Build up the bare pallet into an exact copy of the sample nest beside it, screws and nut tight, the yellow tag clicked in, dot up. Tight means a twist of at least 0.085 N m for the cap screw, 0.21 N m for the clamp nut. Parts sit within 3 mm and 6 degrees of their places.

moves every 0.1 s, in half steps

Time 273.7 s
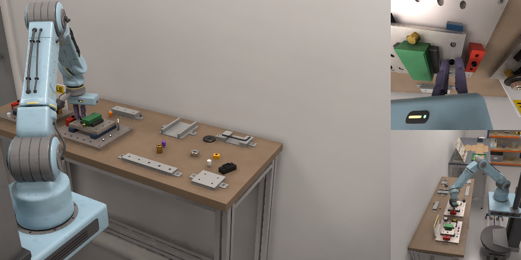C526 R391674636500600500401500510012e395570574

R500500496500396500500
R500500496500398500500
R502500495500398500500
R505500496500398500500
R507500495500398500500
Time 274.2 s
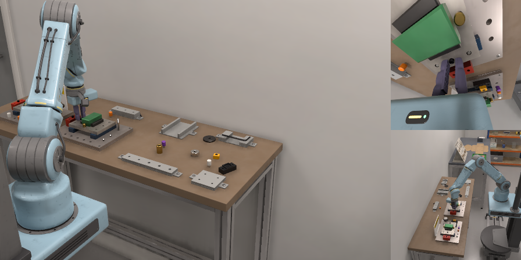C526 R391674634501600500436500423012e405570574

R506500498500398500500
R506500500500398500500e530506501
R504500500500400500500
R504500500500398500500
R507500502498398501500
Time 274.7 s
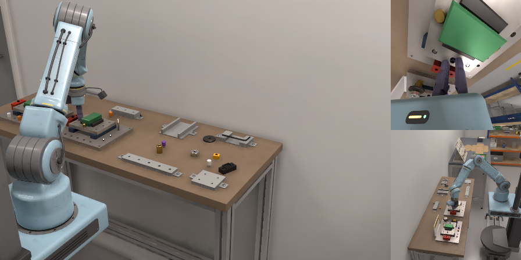C526 R393674634501600500518500402012e414571575

R507502502498402501500
R503500503501412502500
R503500501501428502500
R503500501500458500500
R501500502500486500500
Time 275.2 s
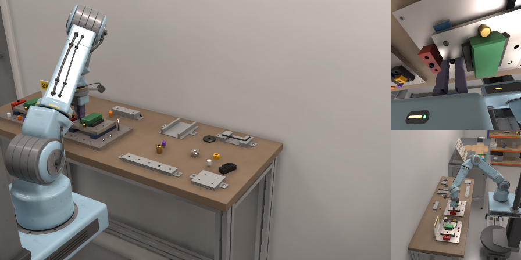C526 R394674635500600500584500446012e422574575

hold
hold
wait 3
R500502500
R501504502500500500487
hold
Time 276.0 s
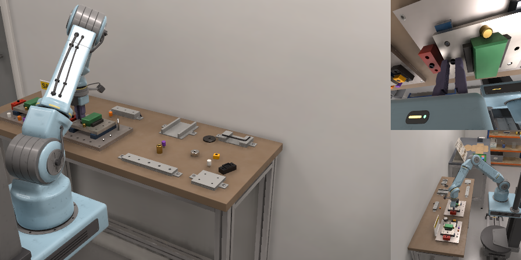C526 R394675635500600500585500447010e422575576

hold
hold
hold
hold
hold
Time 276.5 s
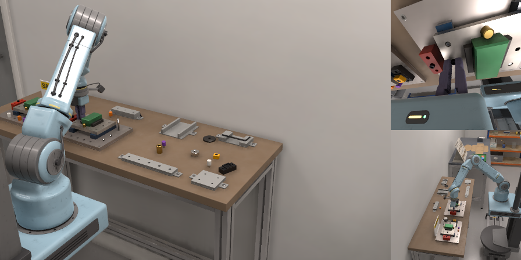C526 R394675635500600500585500447008e422575576

hold
R502500499500504500500
R502500499500528500500
R501500497500556500500
R499500498500580500500
R499500496499592498500
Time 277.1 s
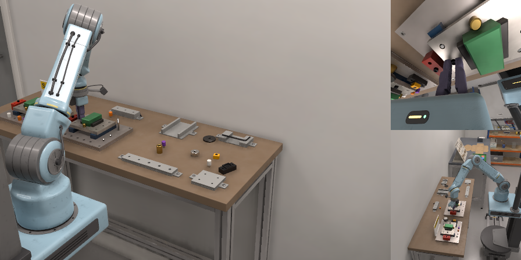C526 R394675635500600500566501425008e418573575

R497500497499598498500
R497500497500596500500
R497500499500596500500
R497500499499596498500
R497500499499600498500
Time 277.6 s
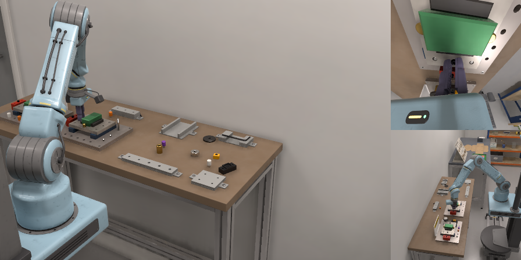C526 R393675635500600501481500402008e409571575

R498500501498598501500
R496500501498598501500
R497500503499598498500
R497500503499598498500
R498500505500598500500
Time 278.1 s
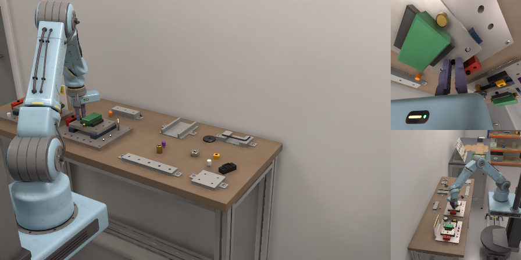C526 R392675635500600500407500464008e400570575

R500500504500598500500
R500500504500596500500
R501500502500586500500
R501500502500570500500
R501500502500540500500
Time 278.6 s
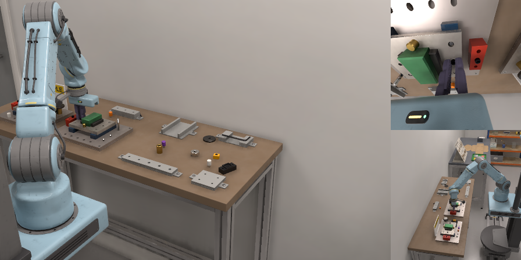C526 R392675636500600500410500544008e391570574

R500500500500514500500
R500500500
hold
hold
R500500500500516500500
R501500502500534500500
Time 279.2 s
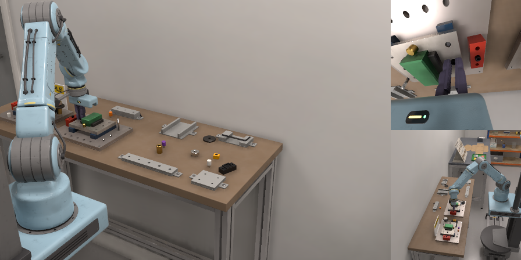C526 R392675636500600500415500553008e390570574

R501500502500546500500
R503500501500552500500
R503500501500554500500
R501500502500552500500
R501500502500546500500
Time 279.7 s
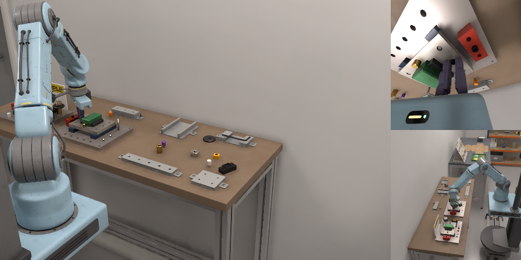C526 R392675637500600500449500586008e385571575

R501500502500538500500
R501500502500522500500
hold
hold
R500500500500516500500
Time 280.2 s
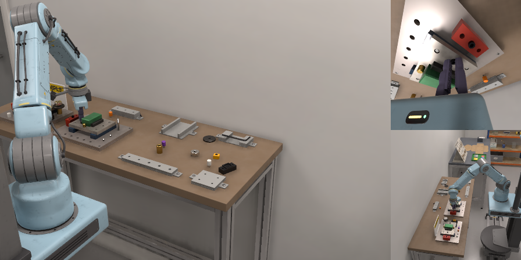C526 R393675637500600500465500594008e383572575

R501500502500534500500
R501500502500544500500
R501500502501550502500
R503500501501554502500
R503500501500554500500
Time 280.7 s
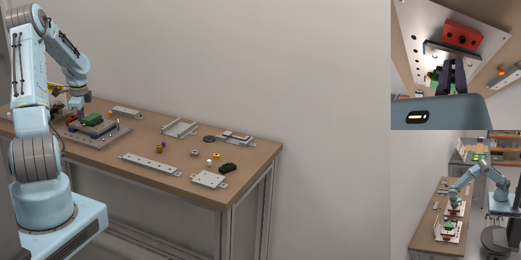C526 R393675637499600500501500600008e379573575

R501500502500548500500
R501500502502538499500
R501500502502522499500
R501500502500508500500
hold
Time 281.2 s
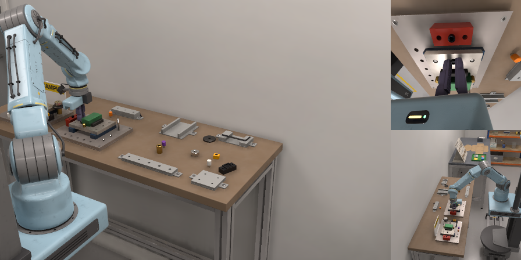C526 R393675637500600500534500594008e376574575

hold
R501500502500514500500
R501500502500532500500
R503500501502544499500e474508500
R504500500502550499500
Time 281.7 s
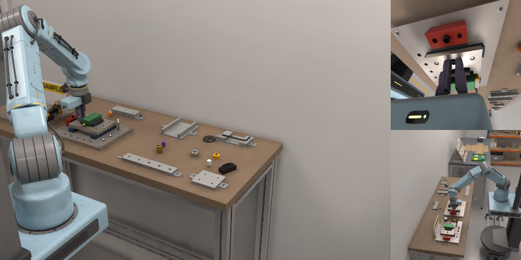C526 R394675636500600500553500585008e373575575

R504502500500554500500
R503502501500554500500
R502502499502548499500
R502502499502540499500
R502500499500522500500
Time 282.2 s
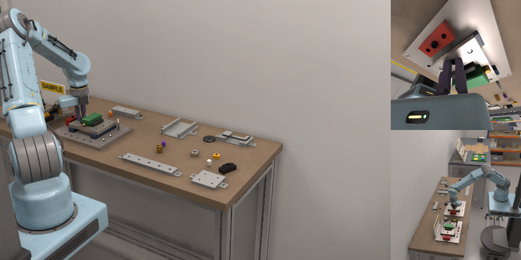C526 R394675636500600500585500553008e367577575

hold
R503500501500502500500
hold
R502500499500504500500
R502500499500516500500
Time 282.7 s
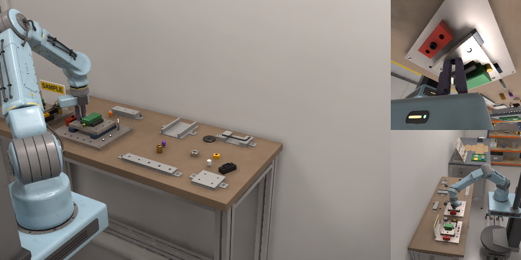C526 R394675636499600500588501548008e367577575

R502500499500532500500
R502500499499546498500
R502500499499552498500
R502500499502554499500
R502500499502554499500
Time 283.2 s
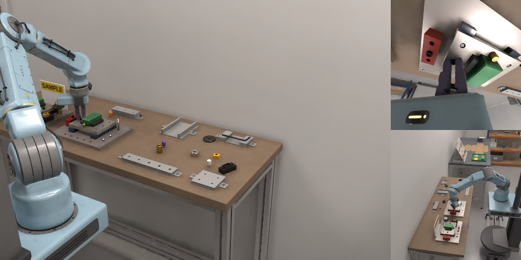C526 R394675636500600500600500506008e362580575

R504500499500548500500
R504500499500538500500
R504500499499524498500
hold
hold
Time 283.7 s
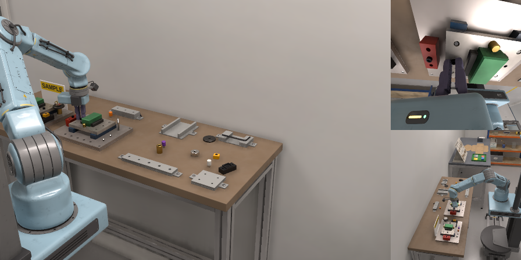C526 R394675635500600500598500482008e358583575

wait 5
R504500500502500499514
R504500500502500499504
hold
hold
hold
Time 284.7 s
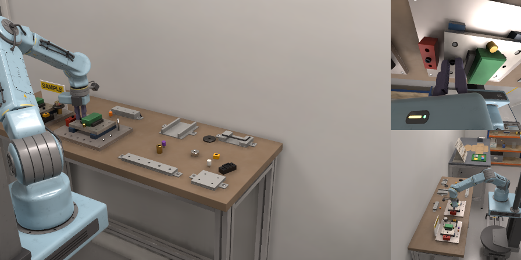C526 R395675635500600501598500482012e358583575

hold
R502500499
hold
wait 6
R500494500
R500486500
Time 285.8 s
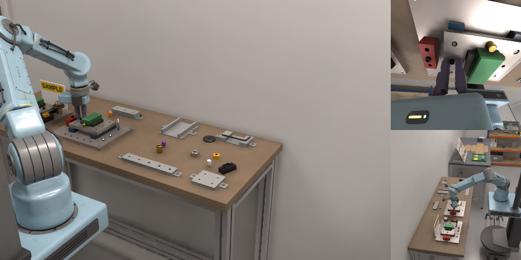C526 R395674635500600501598500482012e358582574

R500478500
R498470501
R498462501
R500456500
R500460500
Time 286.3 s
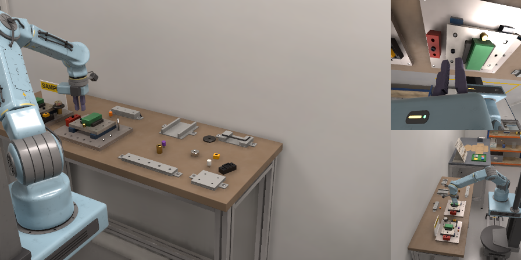C526 R395664635500600501598500482012e359578571

R500466500
R500480500
hold
hold
R506500504500486500500
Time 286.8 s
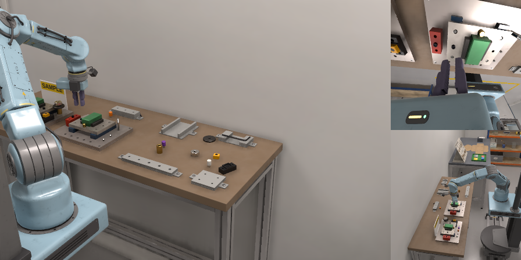C526 R394661635500600501598500482012e359576570

R509500507500470500500
R513498510500454500500
R514496514500442500500
R519494514500436500500
R520498513500438500500
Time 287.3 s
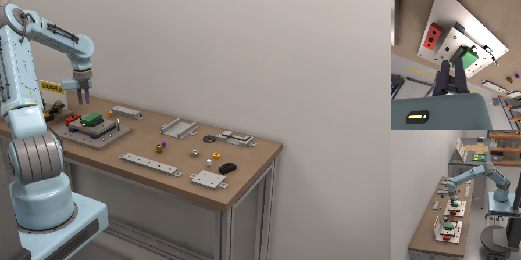C526 R398660638500600501596500527012e368573571

R520498513500438500500
R520498513500436500500
R522498511500436500500
R521500509500438500500
R520500512500438500500
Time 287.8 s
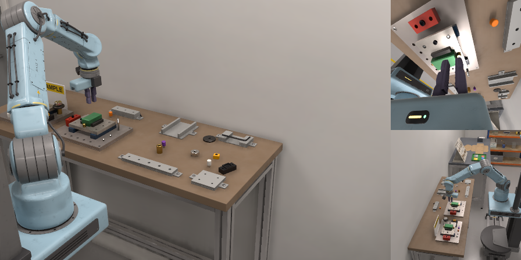C526 R404660642500600500560500580012e378571573

R520500512500436500500
R522502511500436500500
R522502511500436500500
R522500511500438500500
R521500509500438500500
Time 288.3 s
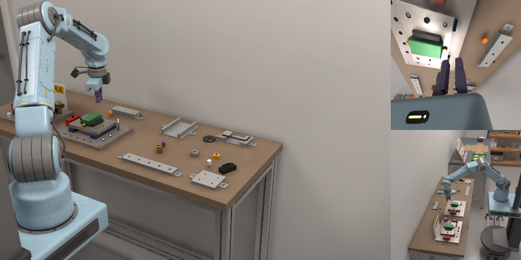C526 R410660645499600500503500600012e388571575

R522500511500436500500
R522500513499436498505
R524504518503438497500
R527508526505438496500
R531510529507438495500
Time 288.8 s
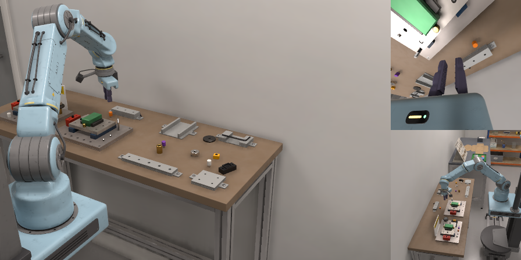C526 R417661650501600502445499584017e397573578

R533510530506438493500
R534510532508436493500
R532512532509438494500
R534510532507438495504
R534512532506440493500
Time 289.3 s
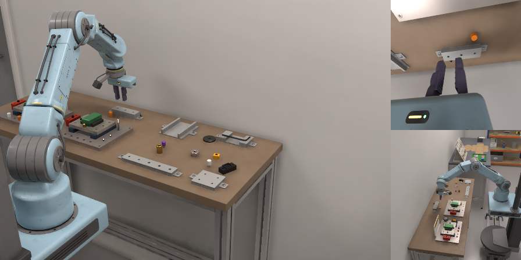C526 R425664658503599510410499544020e408578581

R533514534509452494500
R531516535511468496500
R534518538512480497500
R534524538512488497500
R532526537512492497503
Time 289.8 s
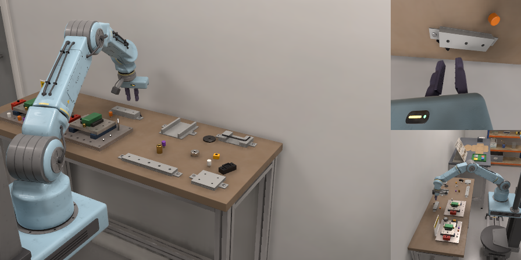C526 R434669668503598520401500515021e417585585

R528526534512494497500
R522528523508496499496
R514528514
R507522508
R501514504
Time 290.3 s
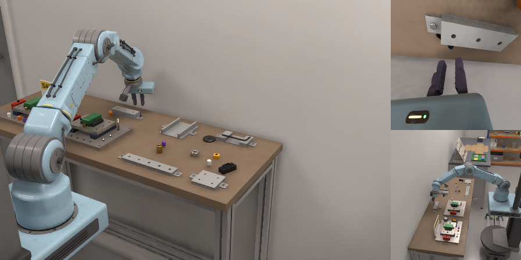C526 R440676674503597525401500512019e421593589

R500508500
hold
hold
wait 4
R500504500
R499508503
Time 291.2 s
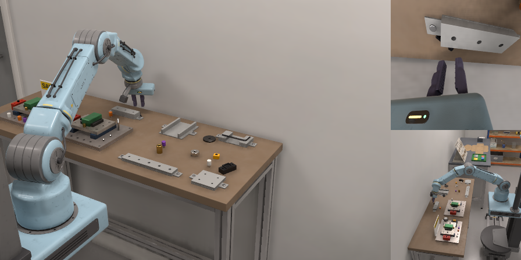C526 R440677674503597525401500512019e421593589

R499512503
R499514503
R498516501
R498518501
R500518500
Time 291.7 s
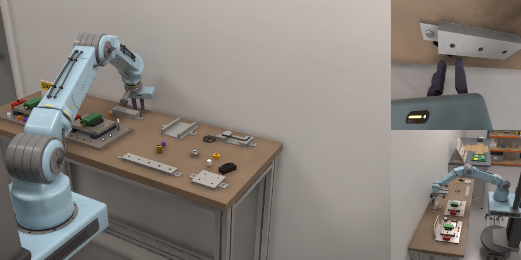C526 R439681674503597525401500512019e421596590

R502518499
R500514500
R500508500
R500504500
hold
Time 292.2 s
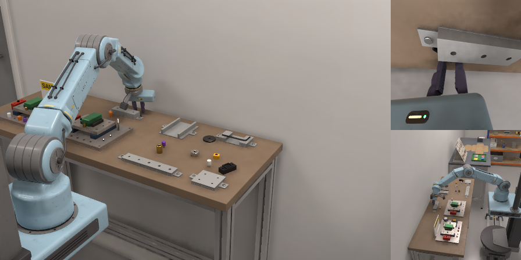C526 R439684674503597525401500512019e421597591

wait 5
R500502500
R500506500500500500495
R502504499
R504502499
R504500499
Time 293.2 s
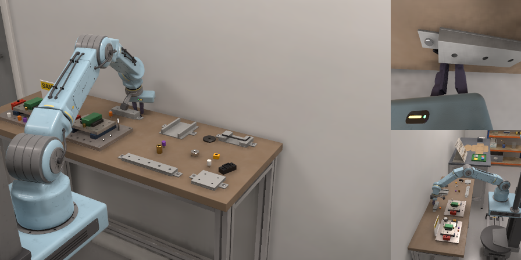C526 R440685674503597525401500512014e421598591

hold
R500500500500500500494
hold
hold
R500500500500500500496
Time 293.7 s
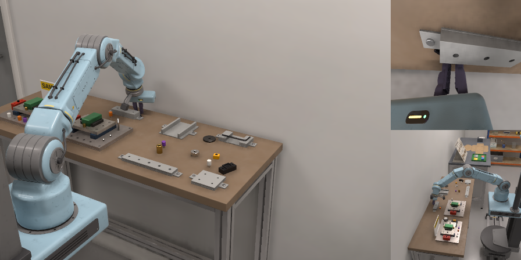C526 R440685674503597525401500512010e422598591

hold
R500500500500500500504
hold
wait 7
R500498500
R500496500
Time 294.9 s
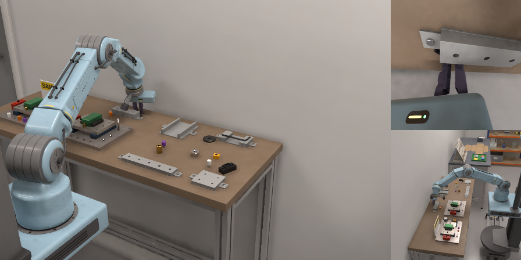C526 R440685674503597525401500512009e422598591

R501494502
R501492502
R500488500
R499484498
R500480500
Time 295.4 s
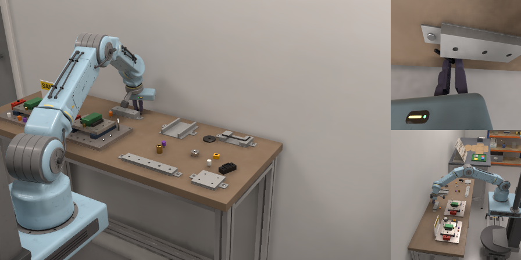C526 R440682674503597525401500512009e421596590

R500476500
R502474499
R501474497
R500478500
R500484500
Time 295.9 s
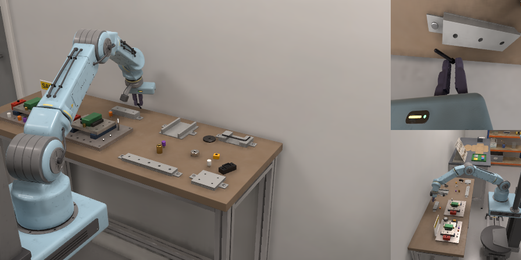C526 R440675674503597525401500512009e421593589

hold
R500498500
R500500500
hold
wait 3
R506498483500506500500
